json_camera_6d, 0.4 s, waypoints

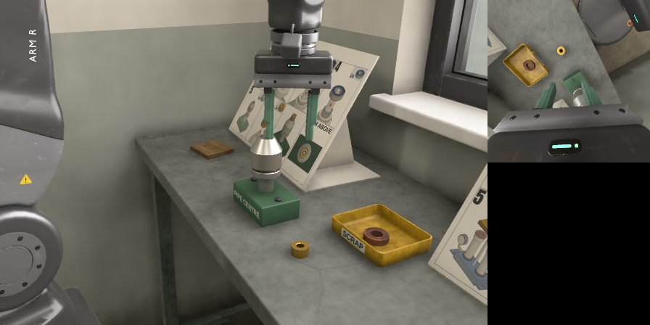R 71 -49 719, -1 92 40, -100 -3 5, 50. Base. Camera 425, 0 -92 -39
{"arm": {"position": [0.071, -0.049, 0.719], "rotation": [-0.052, 0.394, -0.917, -0.999, -0.026, 0.045], "gripper": 0.050}, "base": [0.000, 0.000, 0.000]}

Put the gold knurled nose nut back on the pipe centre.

{"arm": {"position": [0.088, 0.102, 0.724], "rotation": [-0.052, 0.389, -0.920, -0.999, -0.024, 0.046], "gripper": 0.045}, "base": [0.000, 0.000, 0.000]}
